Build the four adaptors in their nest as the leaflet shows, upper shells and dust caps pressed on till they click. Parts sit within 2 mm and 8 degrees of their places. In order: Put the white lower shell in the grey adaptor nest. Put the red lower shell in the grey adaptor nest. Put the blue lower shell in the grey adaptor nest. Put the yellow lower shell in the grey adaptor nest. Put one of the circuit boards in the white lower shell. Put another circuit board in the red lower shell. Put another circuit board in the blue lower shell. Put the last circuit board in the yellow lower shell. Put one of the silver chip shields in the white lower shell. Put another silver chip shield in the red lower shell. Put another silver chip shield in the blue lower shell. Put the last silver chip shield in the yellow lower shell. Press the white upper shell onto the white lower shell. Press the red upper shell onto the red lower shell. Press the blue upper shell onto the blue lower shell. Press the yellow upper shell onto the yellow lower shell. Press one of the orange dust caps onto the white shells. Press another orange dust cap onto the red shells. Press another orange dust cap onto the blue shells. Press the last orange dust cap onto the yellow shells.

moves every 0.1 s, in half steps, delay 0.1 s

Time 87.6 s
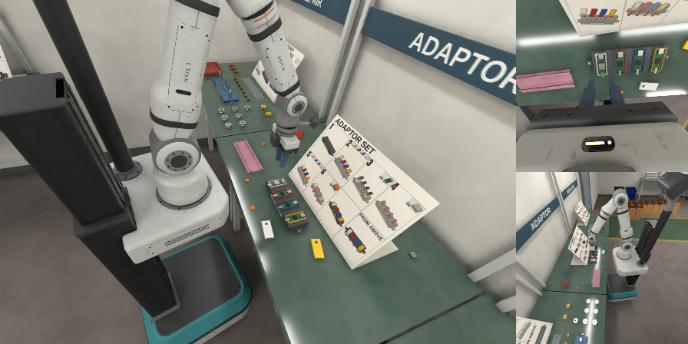C545 R527638396499600500533500406025e477504376

R500458500e500458500
R499472498e507468502
R500490500
hold
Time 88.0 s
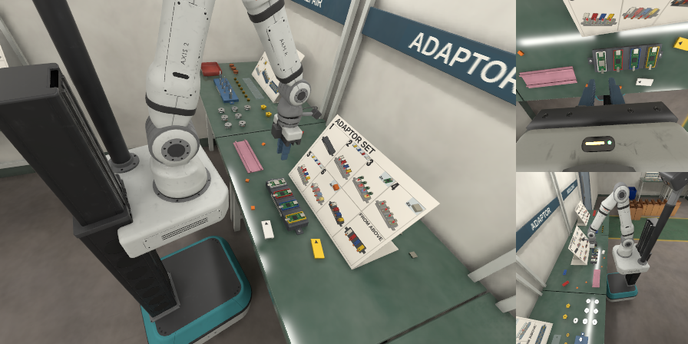C545 R527630396499600500533500406025e477495376

hold
hold
hold
B498500500
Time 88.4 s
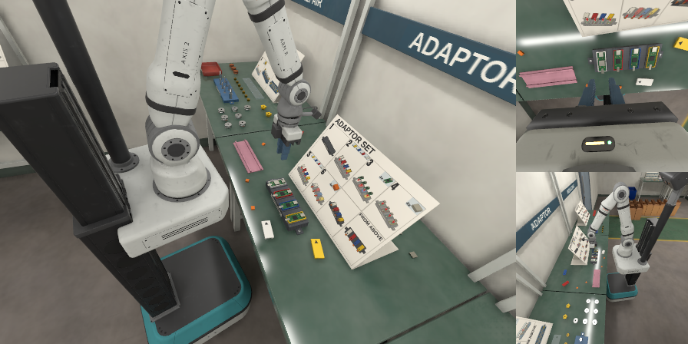C545 R527630396499600500533500406025e477495376

B491500500
B480500500
B468500500
B459500500
